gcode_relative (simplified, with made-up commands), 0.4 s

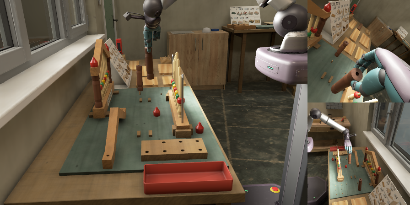R 570 -264 308, 1 -20 -98, 2 -98 20, 24, tips 15 27 124, 24 66 126, 6 65 125, -10 43 56, -22 42 51. Base. Camera 583 987 510, -2 -94 -35, -100 3 -3

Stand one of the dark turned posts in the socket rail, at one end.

G91 G1 X-33.6 Y83.1 Z38.3 A0.3 B-0.4 C1.3 S9.1
M100 (index) -0.5 -1.4 -0.5
